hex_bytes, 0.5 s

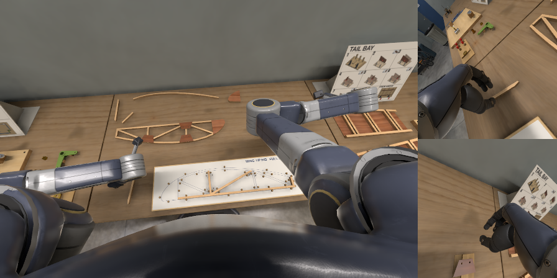R 477 562 419, 0 100 0, 33 0 94, 6, tips 15 32 124, 16 62 126, 6 44 75, -10 40 66, -21 39 60. L -331 643 150, 1 100 0, 100 -1 -5, 21, tips 15 -29 125, 24 -64 125, 6 -65 125, -10 -40 66, -21 -39 59. Base. Head -6 63. Camera 715, 0 89 45, 100 0 0

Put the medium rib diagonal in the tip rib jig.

7FF806804800800800EF880080080080080080080080080080080080080080080080179E93880F7F47CCC87800800800800800800800800800800800800800800800800800800800800
